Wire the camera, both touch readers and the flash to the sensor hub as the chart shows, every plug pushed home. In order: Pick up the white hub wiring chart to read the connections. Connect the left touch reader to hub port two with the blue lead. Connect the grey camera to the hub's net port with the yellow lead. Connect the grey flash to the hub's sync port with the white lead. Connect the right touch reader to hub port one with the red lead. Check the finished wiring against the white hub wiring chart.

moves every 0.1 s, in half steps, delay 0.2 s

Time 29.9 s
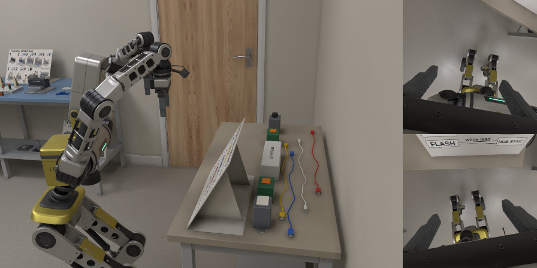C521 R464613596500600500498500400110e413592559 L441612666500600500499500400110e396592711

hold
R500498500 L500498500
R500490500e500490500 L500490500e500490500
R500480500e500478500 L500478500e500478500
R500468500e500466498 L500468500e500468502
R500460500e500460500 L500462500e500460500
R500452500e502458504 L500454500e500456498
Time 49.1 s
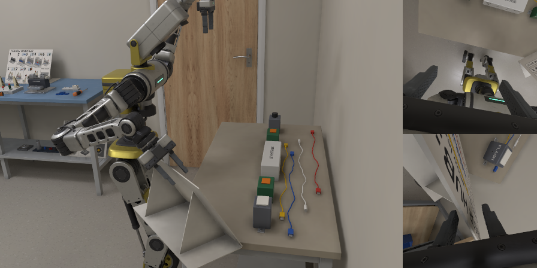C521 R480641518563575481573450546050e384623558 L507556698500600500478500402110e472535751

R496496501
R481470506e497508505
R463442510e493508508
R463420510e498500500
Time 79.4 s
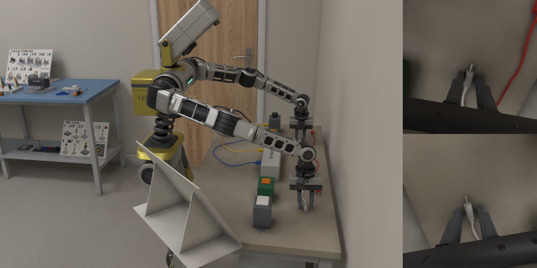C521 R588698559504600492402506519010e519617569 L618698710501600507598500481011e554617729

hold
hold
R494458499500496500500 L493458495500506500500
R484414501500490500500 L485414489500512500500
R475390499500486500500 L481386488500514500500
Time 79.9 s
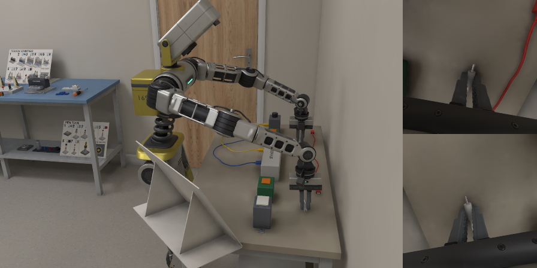C521 R588696559504600492402505518010e518614566 L618696710501600507598500479010e554614731

R469394501500484502500 L475390487500516500500
R460404496500480502500 L463400482500522502500
R445414494498474502500e442440449 L447412473500528502500e484440540
R428436487498468502500 L429434465500532502500e480448539
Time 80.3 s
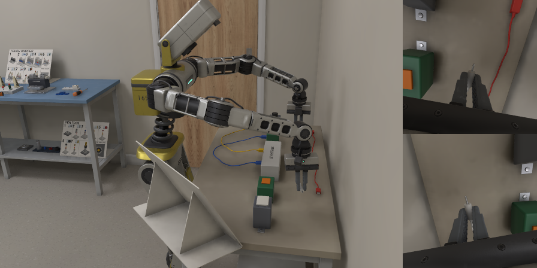C521 R582674559505600492400505505010e510600554 L612673707503600507594500467010e553600742

R417460484500464502500 L415460459500536502500
R409482479500464502500 L408484455500538502500
R409492479500464502500 L406494453498538502500
R409498479499464504500 L406500453498538500500
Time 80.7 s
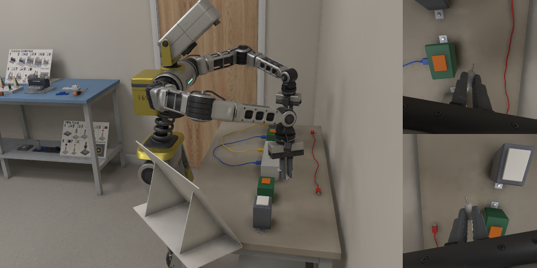C521 R565664556506600493402505481010e493593543 L595663698504600506583500444010e549592750

R409500479499462504500 L406502453500538500500
R409502479500462502500 L408502453500538502500
R409502479500464502500 L409500450500538502500
R416502482498464502500 L412502446500538502500
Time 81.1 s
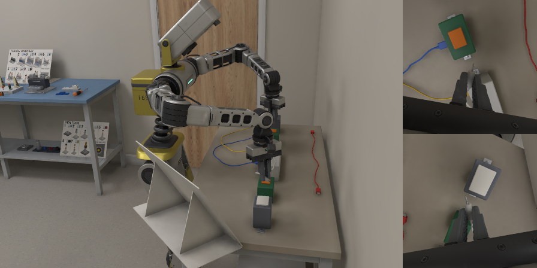C521 R545663551507600494411503454010e473595536 L575663688506600505564500423010e548591751

R423504484498464502500 L415506439500538500500e518492459
R436510488500464502500 L423512429498538500500e524496440
R445516492500464502500 L431516419498538502500e527498426
R458522495498466502500 L439520411500536502500e529508408
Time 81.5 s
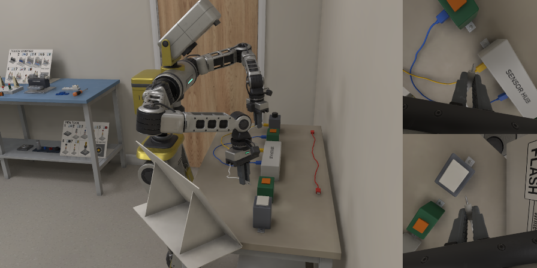C521 R529664548507600496426502432010e455599534 L557665675507600503540500408010e551590743

R469526497498466502500 L449524407500536500500e524512403
R477526499500466502500 L454526404498534500500
R478528501500468502500 L456526401498534500500
R478526501498468500500 L458524401500534500500
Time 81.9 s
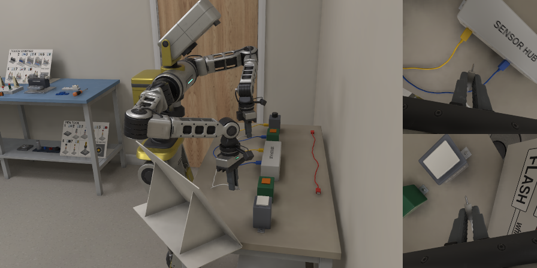C521 R521670547507600497446501416010e448602535 L546670656507600501514500401010e556592722

R478528501498468500500 L458526401500534500500
R485534499500470502500 L467534407498532500500
R500540498500474502500 L483542416498528500500
R520546498500482500500 L509548437498520500500
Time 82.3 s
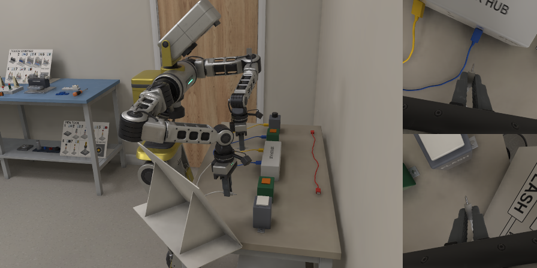C521 R517676548507600498467500406010e445603535 L537675635507600500489501401010e555598700

R536552496500488500500e557492491 L530554459500512498500
R546552496500492500500 L543554474500506498500
R544548496 L543550482498504500500
R526530498 L527532492
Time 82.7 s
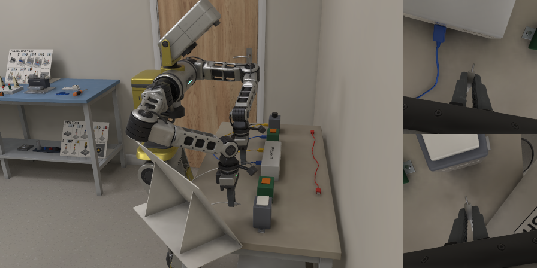C521 R524687547506600499477500403010e456602534 L541686624507600499479501402010e552606691

L510512498
hold
hold
R512500489 L513500505
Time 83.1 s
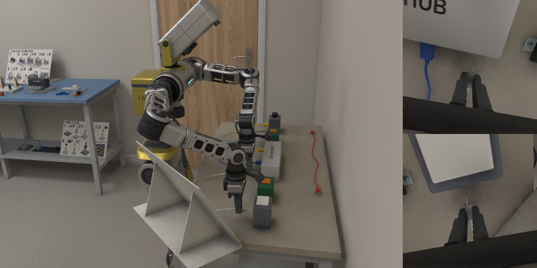C521 R527690546507600499478500403010e461603534 L545691623506600498478500402010e552609690

R520502479 L525500511
R521502483 L526500508
R516500490 L518500500
R513500495 L514500497
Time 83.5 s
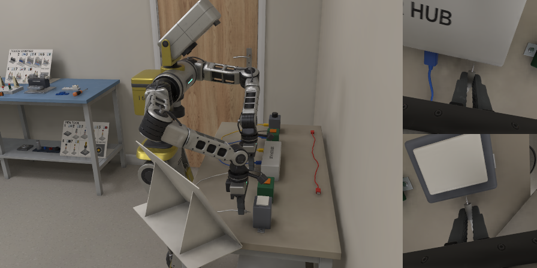C521 R530691544507600499477500403010e463602534 L549691625506600498478500402010e552609692

R512502497 L514500497
R514502497 L516500497
R516500497498500498500 L518500496
R514500497
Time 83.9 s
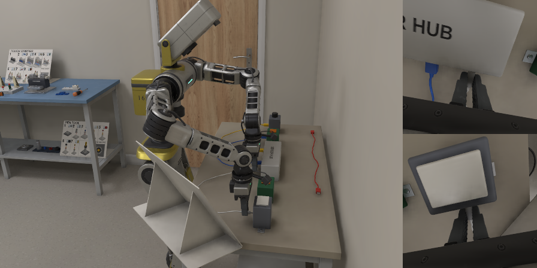C521 R533691543506600499478500403010e466603534 L551691624506600498478500402010e552609692

hold
hold
R514500497 L516500497
R523502495 L525502494
R527504494 L529504494
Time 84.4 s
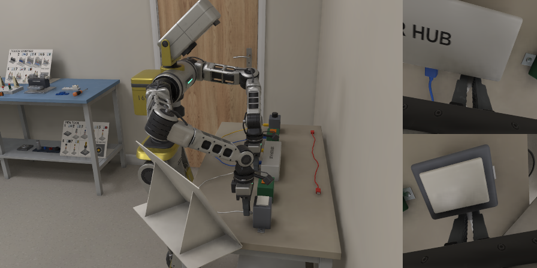C521 R534691543506600498478500403010e468603534 L552691624506600498478500402010e552610692

R527504494 L527504492499500496500
L523504493
hold
R514502497 L515502495
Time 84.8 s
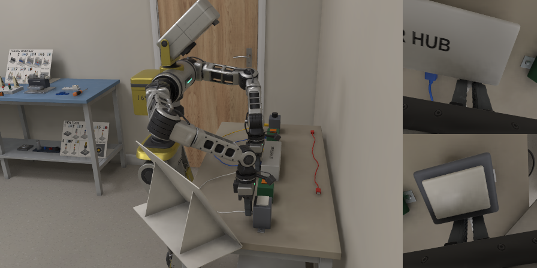C521 R535691542505600498477499403010e470603535 L554691624505600499478500403010e552610691

R508502498 L509500496
R502500500 L504500499
R498498500 L498498500
R498498500
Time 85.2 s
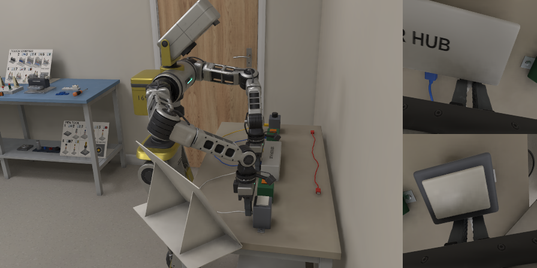C521 R535691542506600498478499403010e468603534 L554691624506600499478500402010e552610691

hold
hold
L498498500500500500518
hold
hold
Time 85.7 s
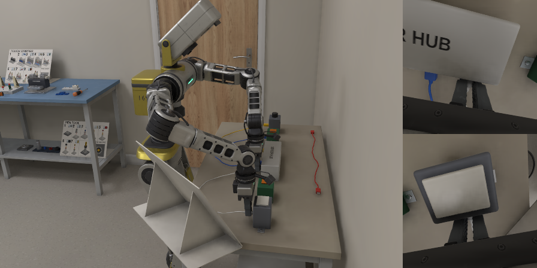C521 R535691542507600498478500403010e468603534 L554691624507600498478500402010e552609692

hold
L496476501
L490434502
L495428522
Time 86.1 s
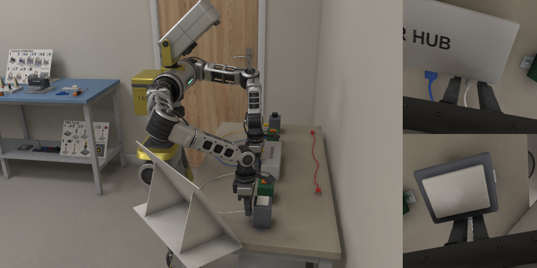C521 R535691542507600498478500403010e468603534 L553690624506600498478500402028e552608692

L507466552
L517500570500500500504
L518514574
L512524555
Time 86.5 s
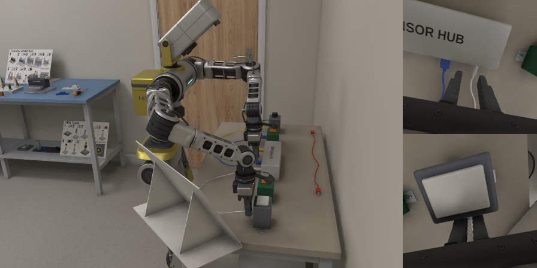C521 R535691542507600498478500403010e468603534 L554680631507600498478500402028e555602702

L506542525
L499546506
L498538500
L498524500
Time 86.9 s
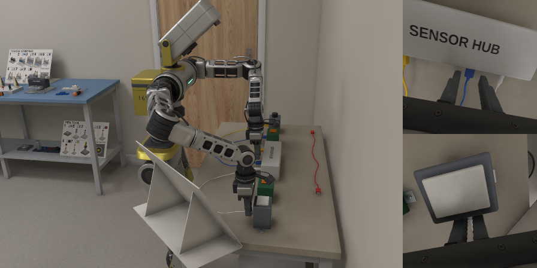C521 R535691542507600498478500403010e468603534 L556687640507600498478500403032e556605707

L500510500
hold
hold
L498500500500500500468
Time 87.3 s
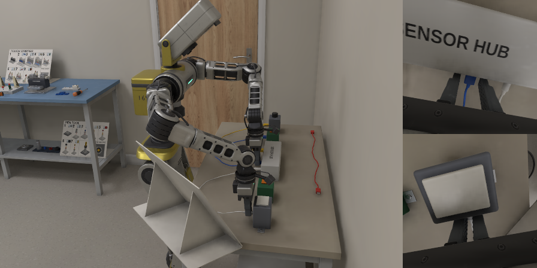C521 R535691542507600498478500403010e468603534 L556691640507600498478500403032e556607707

hold
L500500500
hold
hold
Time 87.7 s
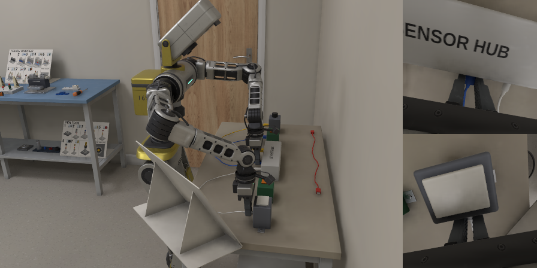C521 R535691542507600498478500403010e468603534 L556691640507600498478500403017e556607707

hold
L510502498
L518504496
L523504495
L527506494
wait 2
